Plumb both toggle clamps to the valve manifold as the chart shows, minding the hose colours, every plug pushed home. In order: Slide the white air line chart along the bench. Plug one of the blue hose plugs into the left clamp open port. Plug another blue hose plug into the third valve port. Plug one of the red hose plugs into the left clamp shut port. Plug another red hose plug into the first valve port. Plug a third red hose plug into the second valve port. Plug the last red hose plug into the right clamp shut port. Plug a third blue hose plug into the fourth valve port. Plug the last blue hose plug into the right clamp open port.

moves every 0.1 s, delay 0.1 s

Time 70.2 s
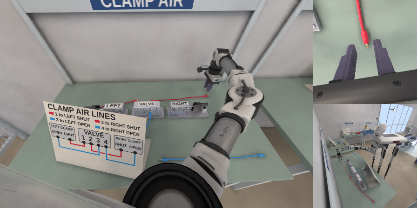C549 R585635402500600500488500599028e568569313 E516549

hold
R502510501
R504522501
R505532501
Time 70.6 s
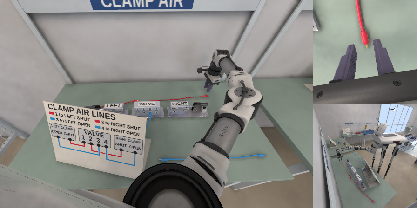C549 R586642402500600500488500599028e567572314 E516549

R506534500
R504530499e495514504
R501522499500501500500
R500512500
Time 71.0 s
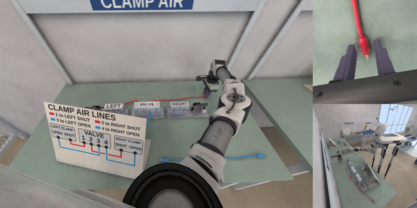C549 R588655402500600500489500599028e565580316 E516549

R500505500
hold
hold
R500499500500500500472
hold
